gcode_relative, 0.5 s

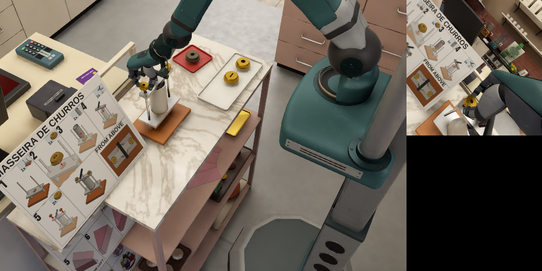R 592 124 231, 0 0 -100, 98 20 0, 13, tips 15 26 124, 15 63 125, 6 45 63. Base. Camera -27 812 1135, 32 -53 -78, -86 -51 0

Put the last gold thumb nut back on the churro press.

G91 G1 X-0.5 Y-0.1 Z-4.3 A0.0 B0.0 C0.0 S0.0
M100 (index) -1.1 1.4 -0.2
